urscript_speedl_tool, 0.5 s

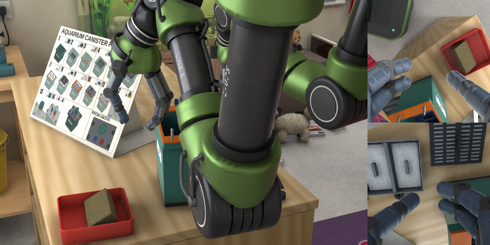R 101 494 1273, 0 100 -8, 12 -8 -99, 20, tips 0 -19 145, 12 18 146, -12 18 147. L -86 382 893, 0 100 0, -93 0 36, 40, tips 0 30 146, 12 -28 146, -12 -28 147. Base. Camera 672, -1 40 92, 100 2 0

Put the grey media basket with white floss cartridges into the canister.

speedl(in_tool([0.041, -0.112, 0.109, 0.02, 0.01, 0.06]), a=5) # right
rq_move(213) # right
set_thumb([0.000, 0.000, 0.000]) # right
set_index([0.000, 0.000, 0.000]) # right
set_middle([0.000, 0.000, 0.000]) # right
speedl(in_tool([-0.001, 0.000, 0.000, 0.00, 0.00, 0.00]), a=5) # left
rq_move(173) # left
set_thumb([0.000, 0.000, 0.000]) # left
set_index([0.000, 0.000, 0.000]) # left
set_middle([0.000, 0.000, 0.000]) # left
set_base([0.000, 0.000, 0.000])
